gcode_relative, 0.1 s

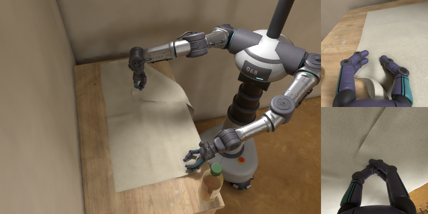R 365 -400 921, -2 1 -100, -96 29 2, 0, tips 0 6 92, 8 -4 94, -8 -4 94. L 560 -69 892, 70 -58 -42, -69 -68 -22, 20, tips 0 16 96, 8 -15 97, -8 -15 96. Camera 1003 78 1790, -54 -32 -78, -51 86 0

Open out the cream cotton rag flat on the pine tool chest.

T1 G91 G1 X1.5 Y-1.1 Z-1.6 A0.0 B0.0 C0.0 S12.5
T1 M100 (thumb) 0.0 -9.0 1.0
T1 M100 (index) 0.0 9.0 1.1
T1 M100 (middle) 0.0 10.0 1.0
T2 G91 G1 X0.0 Y0.0 Z0.0 A0.0 B0.0 C0.0 S23.9
